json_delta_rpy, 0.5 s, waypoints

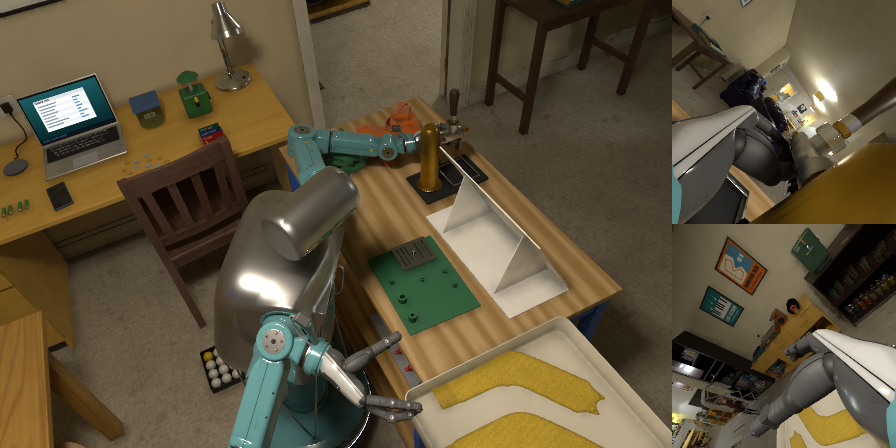R 408 -358 409, 93 37 0, 35 -89 -29, 96, tips 15 -12 123, 21 106 124, 4 106 125. L 480 561 165, 86 -49 16, -49 -87 -1, 10, tips 15 -29 123, 17 -63 125, 7 -45 62. Base. Camera 461 -762 1223, -20 65 -73, 98 18 -11

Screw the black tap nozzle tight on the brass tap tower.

{"right": {"position": {"x": 0.0, "y": 0.0, "z": -0.1}}, "left": {"position": {"x": 1.6, "y": 3.4, "z": -0.5}, "rotation": {"roll": 0.2, "pitch": 0.1, "yaw": -19.0}, "grip": 0.15, "thumb": {"thumb_x": 0.0, "thumb_y": 3.0, "thumb_z": 0.0}, "index": {"index_x": -0.2, "index_y": -3.5, "index_z": 0.0}, "middle": {"middle_x": 0.0, "middle_y": 1.0, "middle_z": 3.1}}, "base": {"forward": -0.1, "left": 0.0, "turn_left": 0.0}}
